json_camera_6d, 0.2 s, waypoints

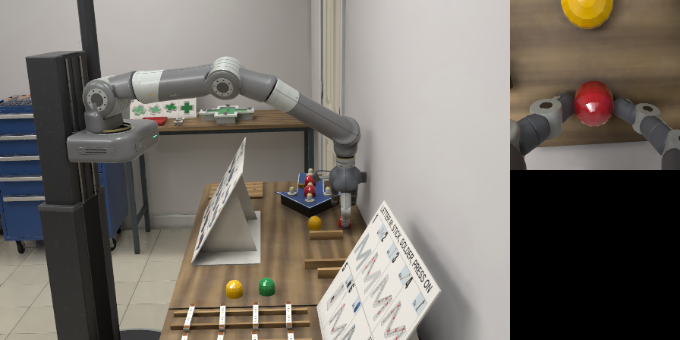R 284 152 1854, 4 95 30, 11 -31 95, 37, tips 0 -32 175, 30 121 161, 0 28 177, -30 120 161. Base. Camera 700, -3 -96 -28
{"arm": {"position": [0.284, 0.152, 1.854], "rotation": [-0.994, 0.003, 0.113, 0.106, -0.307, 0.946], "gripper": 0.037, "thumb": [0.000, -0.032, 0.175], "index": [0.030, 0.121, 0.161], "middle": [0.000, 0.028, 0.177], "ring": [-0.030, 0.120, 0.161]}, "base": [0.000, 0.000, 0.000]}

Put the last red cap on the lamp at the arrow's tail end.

{"arm": {"position": [0.285, 0.151, 1.853], "rotation": [-0.994, 0.003, 0.113, 0.106, -0.307, 0.946], "gripper": 0.020, "thumb": [0.000, -0.012, 0.169], "index": [0.030, 0.115, 0.166], "middle": [0.000, 0.000, 0.167], "ring": [-0.030, 0.115, 0.165]}, "base": [0.001, 0.000, 0.000]}
